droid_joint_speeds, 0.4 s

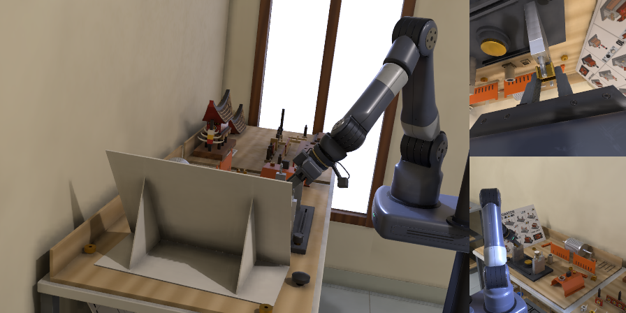R joints -55 33 98 -57 39 -82, 436 338 156, 64 0 -77, 0 100 0, 28. Torso joints 473. Base. Camera 321 1685 634, 18 -94 -28, -97 -21 9

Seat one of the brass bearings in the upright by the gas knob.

[0.00, 0.03, 0.01, -0.04, -0.02, 0.05, 0.85, 0.000, 0.000, 0.000, 0.000]
